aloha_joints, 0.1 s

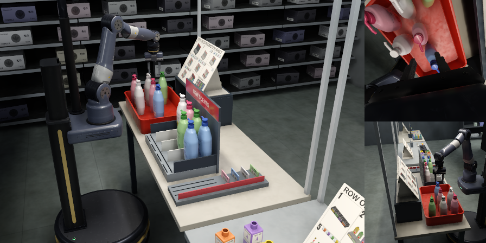R joints -33 28 78 0 74 -44, 442 252 1077, 0 0 -100, 98 -21 0, 50. Torso joints 530. Base. Camera -111 -1963 1799, 29 86 -43, 95 -32 -1
[-0.582, 0.483, 1.365, -0.001, 1.296, -0.772, 0.46, 0.530, 0.000, 0.000, 0.000]

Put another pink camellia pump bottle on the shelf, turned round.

[-0.643, 0.550, 1.299, 0.003, 1.289, -0.698, 0.46, 0.530, 0.000, 0.000, 0.000]
